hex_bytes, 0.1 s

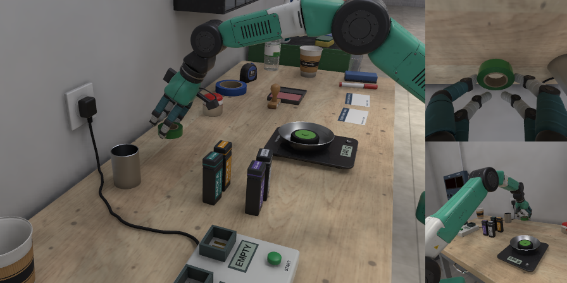R -114 408 919, -45 88 16, -34 0 -94, 58, tips 18 -37 147, 18 37 147, -18 16 146, -18 -17 146. Camera 484, 1 44 90, 100 -1 0

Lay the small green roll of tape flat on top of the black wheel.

8008018008008008008FC800800800800800800800800800800800800
